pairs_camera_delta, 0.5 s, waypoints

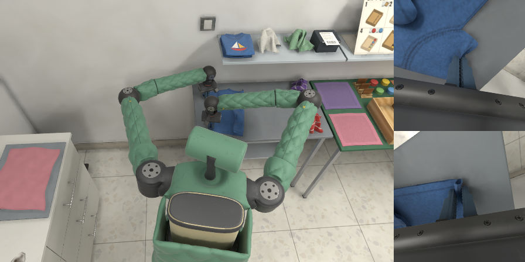R 86 -25 1759, 2 61 79, -99 -10 10, 12. L 64 -224 1910, -4 61 79, -92 28 -26, 3. Base. Camera 2120, 3 -61 -79

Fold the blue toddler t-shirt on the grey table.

R: position x=+6 y=+2 z=+2 rotation rx=-0.3 ry=-0.1 rz=+0.0 grip=-7 | L: position x=+0 y=+2 z=+2 rotation rx=-0.2 ry=+0.3 rz=-0.1 grip=-3 | base forward=+0 left=+0 turn_left=+0.0
